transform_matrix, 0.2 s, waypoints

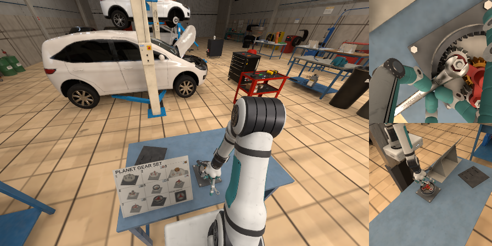R 396 -85 78, 5 16 -99, 10 -98 -16, 12, tips 0 -11 130, 99 -32 139, 7 13 134, -8 14 134, -99 -32 140. Base. Camera 25 164 883, 76 -18 -63, -23 -97 0
matrix: 0.993 0.102 0.053 0.396 0.092 -0.983 0.161 -0.085 0.069 -0.155 -0.985 0.078; gripper: 0.012; thumb: 0.000 -0.011 0.130; index: 0.099 -0.032 0.139; middle: 0.007 0.013 0.134; ring: -0.008 0.014 0.134; little: -0.099 -0.032 0.140
base: 0.000 0.000 0.000

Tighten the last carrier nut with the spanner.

matrix: 0.968 0.248 0.028 0.397 0.240 -0.956 0.167 -0.089 0.068 -0.155 -0.986 0.077; gripper: 0.000; index: 0.100 -0.032 0.139; middle: 0.005 0.008 0.130; ring: -0.007 0.009 0.131
